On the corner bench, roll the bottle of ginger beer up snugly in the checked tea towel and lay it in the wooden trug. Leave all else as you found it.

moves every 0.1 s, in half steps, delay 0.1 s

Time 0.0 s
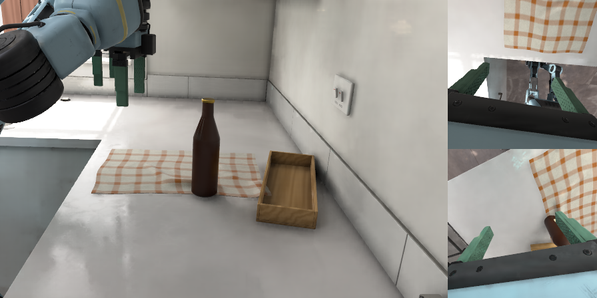C519 R457550456500600500507500600110e432529391 L426556528500600500493500400110e380508589

hold
L508504496498502496500
L519510490495506491500
L532516483491512482500
L543522476489516475500
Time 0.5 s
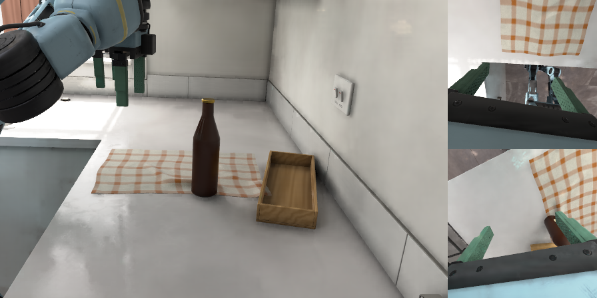C519 R457550456500600500507500600110e432529391 L428557527503600498491498400110e380508589

L550524471486518473500
L553522471484518472500
L551522472484518472500
L550524471484516472500
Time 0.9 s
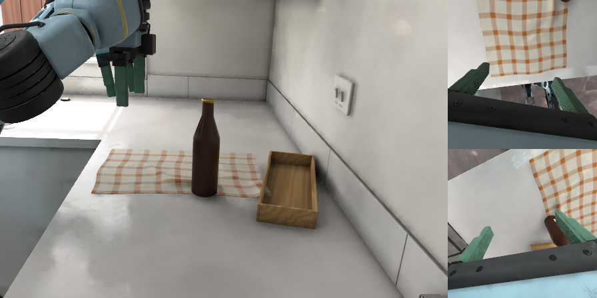C519 R457550456500600500507500600110e432529391 L439562521522597487477492403110e383512591

L551524469486516470500
L551522469486518470500
L551522469484518472500
L551522469484518472500
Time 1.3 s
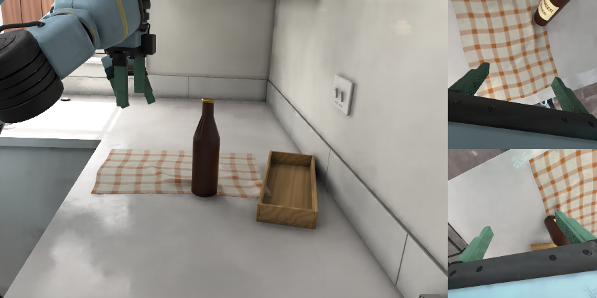C519 R457550456500600500507500600110e432529391 L451568513541586471460488409110e386517593

L550522471486518470500
L550522471486518470500
L550522471484518472500
L550520471484518472500
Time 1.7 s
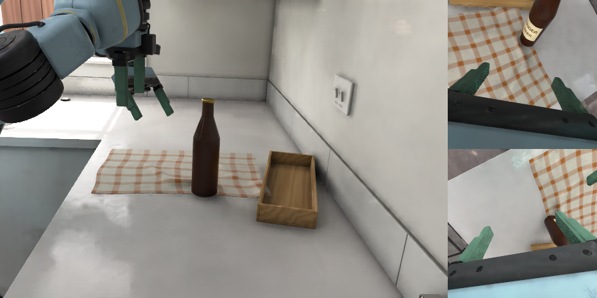C519 R457550456500600500507500600110e432529391 L463573507553572456446489417110e390523595

L547520471484518472500
L547520471484516472500
L547520471484516472500
L547520471484518472500
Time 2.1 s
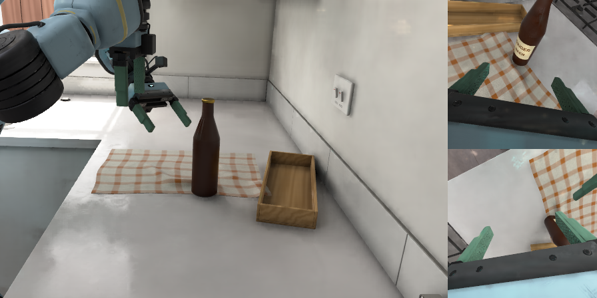C519 R457550456500600500507500600110e432529391 L473578500560554441433493426110e396528594

L540518476488516474500
L530514483491512480500
L519508490493506486500
hold
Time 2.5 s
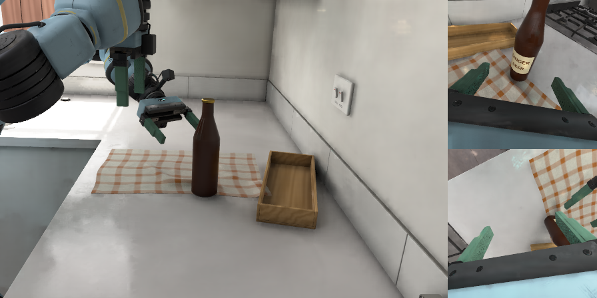C519 R457550456500600500507500600110e432529391 L481581495561539431425500434110e404539594

hold
hold
L501502498500500500490
L510510488
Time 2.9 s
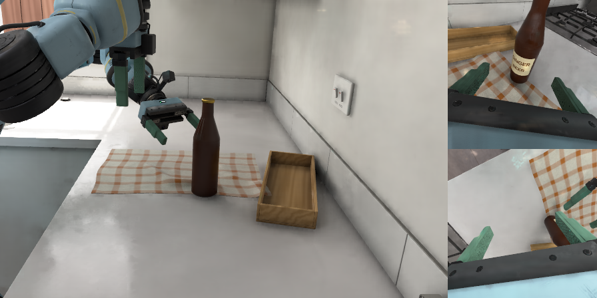C519 R457550456500600500507500600110e432529391 L481581495561537430425500434110e404542594

L522518474500500500481
L531528459
L536534450
L538526451
